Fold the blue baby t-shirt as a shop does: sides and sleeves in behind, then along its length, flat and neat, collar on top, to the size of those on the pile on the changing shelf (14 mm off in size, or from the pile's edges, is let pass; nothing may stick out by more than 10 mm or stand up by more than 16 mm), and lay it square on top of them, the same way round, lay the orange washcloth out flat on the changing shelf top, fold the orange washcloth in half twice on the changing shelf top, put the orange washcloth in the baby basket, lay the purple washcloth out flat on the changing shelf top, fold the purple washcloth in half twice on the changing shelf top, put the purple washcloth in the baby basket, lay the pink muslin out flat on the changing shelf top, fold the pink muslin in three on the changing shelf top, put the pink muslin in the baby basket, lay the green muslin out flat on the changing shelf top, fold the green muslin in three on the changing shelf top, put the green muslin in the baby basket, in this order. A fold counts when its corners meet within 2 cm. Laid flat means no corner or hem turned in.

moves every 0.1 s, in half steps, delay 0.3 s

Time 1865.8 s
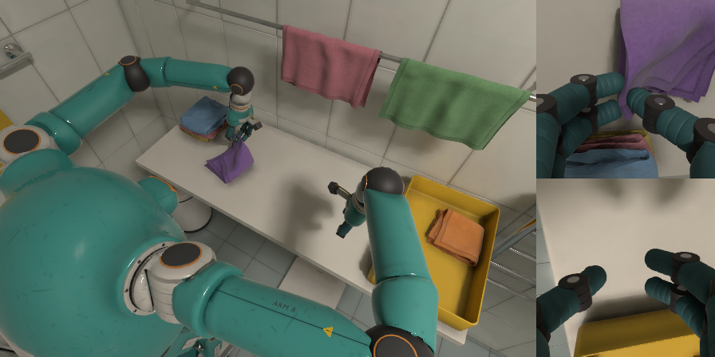C552 R548670346495597524555483582028t500477646i512522647m488522647e535602260 L475675426487598513429500430001t500509644i512491645m488491645e410619432

L524498476507500505500e536470471
L524498476507500505500e536478471
L524498473507500505500
L524504473508500507500
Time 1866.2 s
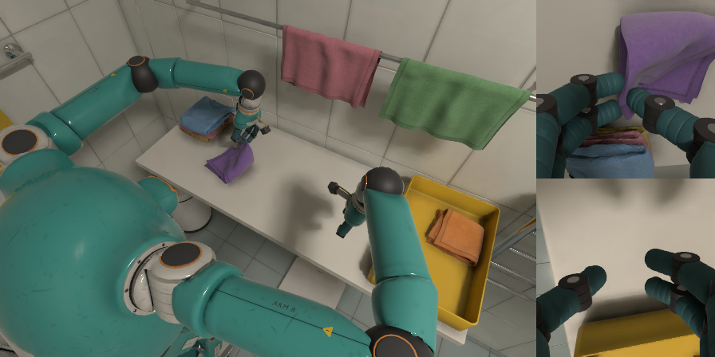C552 R548670346495597524555483582028t500477646i512522647m488522647e535602260 L479673422483597517429499430001t500509644i512491645m488491645e416616428

L526498474508500507500e538488462
L524500473507500505500e536482459
L521502475505500503500e529490466
L520506477e526500472
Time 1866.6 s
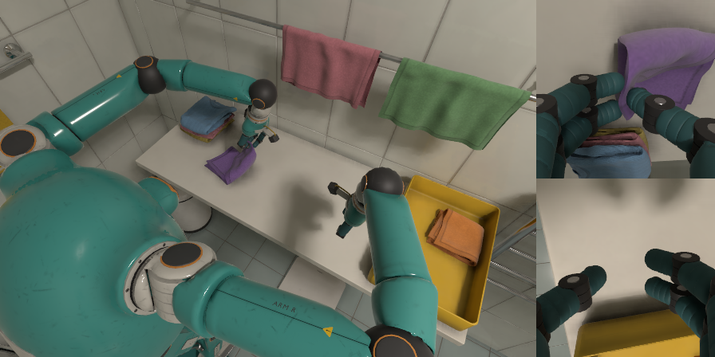C552 R548670346495597524555483582028t500477646i512522647m488522647e535602260 L485673416478595523429500429001t500509644i512491645m488491645e426613419

L518516478501500502500
L519514479503500500500
L518522481502500503500
L516522482
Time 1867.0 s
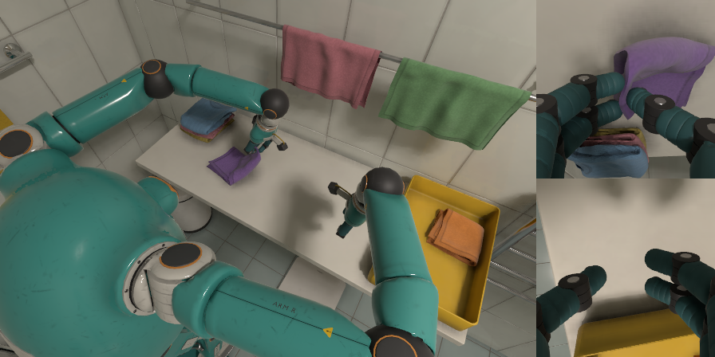C552 R548670346495597524555483582028t500477646i512522647m488522647e536602260 L489674411475594525429501429001t500509644i512491645m488491645e431612414

L508514488
hold
hold
hold
